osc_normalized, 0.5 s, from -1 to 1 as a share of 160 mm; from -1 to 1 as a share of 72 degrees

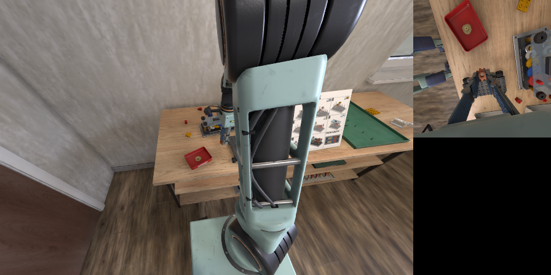R 424 -20 104, -1 0 -100, 99 12 -1, 20. Base. Head -8 48. Camera -2 124 605, 66 -9 -74, -14 -99 0

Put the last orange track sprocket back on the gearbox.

[0.527, -0.150, 0.141, 0.000, 0.000, 0.000, 0.84, 0.000, 0.000, 0.000, 0.000, 0.000]
